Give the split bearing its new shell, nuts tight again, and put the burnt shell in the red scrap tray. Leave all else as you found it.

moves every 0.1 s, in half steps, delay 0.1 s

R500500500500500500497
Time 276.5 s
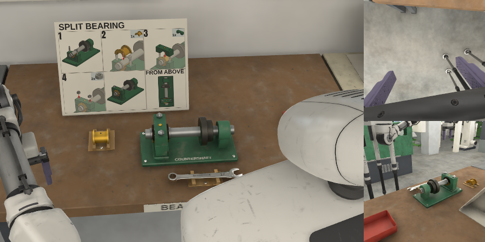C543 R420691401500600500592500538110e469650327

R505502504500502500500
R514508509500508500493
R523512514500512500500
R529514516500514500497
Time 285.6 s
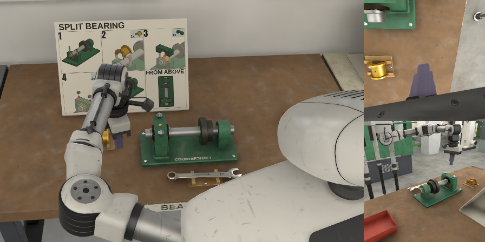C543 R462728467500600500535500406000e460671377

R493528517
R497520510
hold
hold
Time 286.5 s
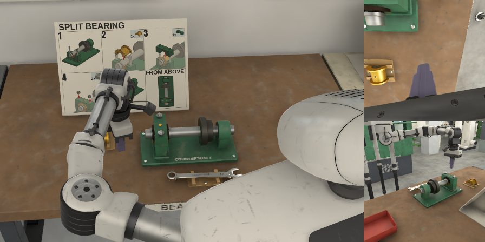C543 R467731467500600500532500405000e460672376

R576498480500512500500
R581502484500512500504
R590506487500512500500
R595512491498514499503e504500520
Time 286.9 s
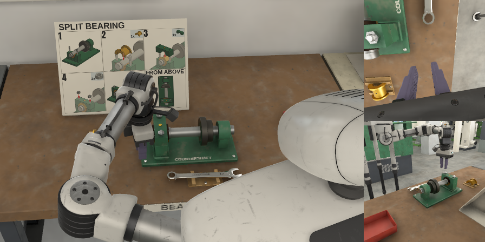C543 R480730464499600500525500403025e460671375

R601520495499514497500
R604526498501516498503e509504538
R601532501500516500500
R594536503500514500500
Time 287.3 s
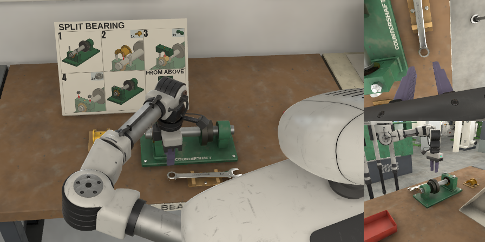C543 R503735462500600500514500401031e461672383

R580540505498510499500
R568540505501506498500e514516542
R549540503
R534540500
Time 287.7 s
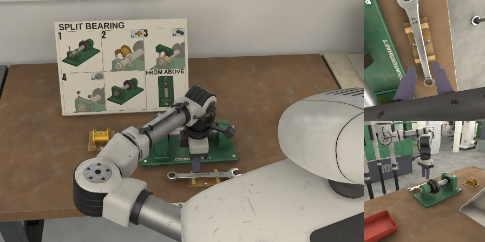C543 R517742463500600500508500400031e464675391

R519538500500500500500
R511536499
R504530501
R501526503
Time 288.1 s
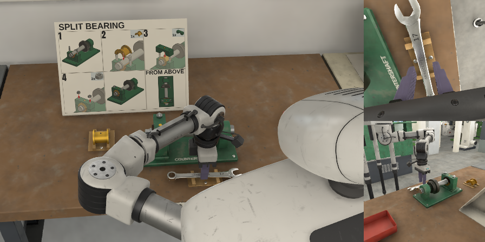C543 R522750463500600500508500400031e465680394

R499518502
R499514502
R497508501
hold
